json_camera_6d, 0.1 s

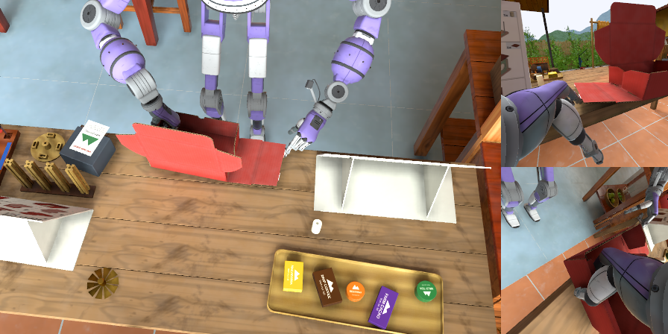R -285 -97 1590, -31 75 58, 92 9 38, 0, tips 21 34 123, 17 52 123, 7 45 63, -10 43 55. L 123 -77 1595, -58 49 65, 21 -68 71, 70, tips 15 12 123, 15 -101 125, 6 -44 75, -10 -40 66. Base. Camera 2142, -2 -48 -88
{"right": {"position": [-0.285, -0.097, 1.590], "rotation": [-0.232, -0.655, 0.719, 0.922, 0.087, 0.377], "gripper": 0.000, "thumb": [0.021, 0.034, 0.123], "index": [0.017, 0.052, 0.123], "middle": [0.007, 0.045, 0.063], "ring": [-0.010, 0.043, 0.055]}, "left": {"position": [0.123, -0.077, 1.595], "rotation": [-0.786, -0.547, -0.289, 0.211, -0.677, 0.705], "gripper": 0.070, "thumb": [0.015, 0.012, 0.123], "index": [0.015, -0.101, 0.125], "middle": [0.006, -0.044, 0.075], "ring": [-0.010, -0.040, 0.066]}, "base": [0.000, 0.000, 0.000]}

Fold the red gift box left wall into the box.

{"right": {"position": [-0.286, -0.093, 1.599], "rotation": [-0.235, -0.664, 0.710, 0.918, 0.087, 0.386], "gripper": 0.000, "thumb": [0.020, 0.067, 0.107], "index": [0.023, 0.023, 0.106], "middle": [0.007, 0.045, 0.063], "ring": [-0.010, 0.043, 0.056]}, "left": {"position": [0.106, -0.087, 1.579], "rotation": [-0.827, -0.498, -0.259, 0.214, -0.707, 0.674], "gripper": 0.071, "thumb": [0.015, 0.013, 0.123], "index": [0.015, -0.107, 0.123], "middle": [0.006, -0.044, 0.074], "ring": [-0.010, -0.040, 0.066]}, "base": [0.000, 0.000, 0.000]}
